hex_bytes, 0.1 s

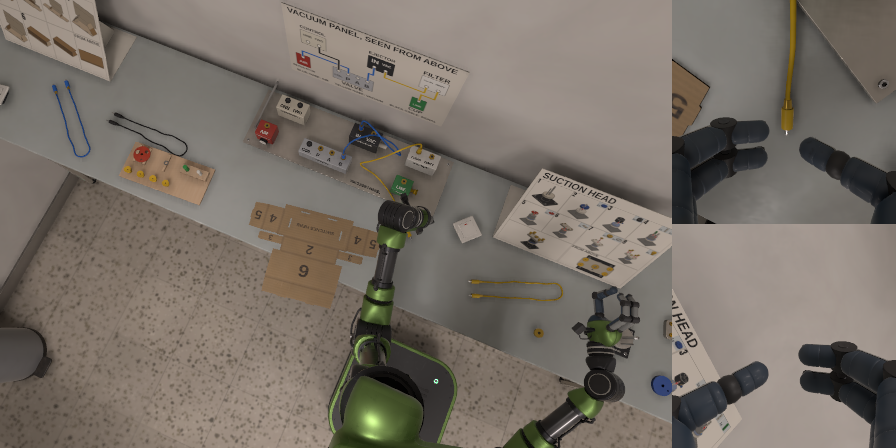R 693 1113 94, 19 -51 84, 8 -84 -53, 22, tips 0 -20 129, 12 19 131, -12 19 131. L 234 1393 304, 2 100 -5, 95 0 30, 23, tips 0 20 130, 12 -19 130, -12 -19 131. Base. Camera 1438, 0 97 23, 100 0 0

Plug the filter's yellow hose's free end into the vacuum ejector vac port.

800800800800800800D2880080080080080080080080080080D80B86F7FC8017C1D15800800800800800800800800800800800800
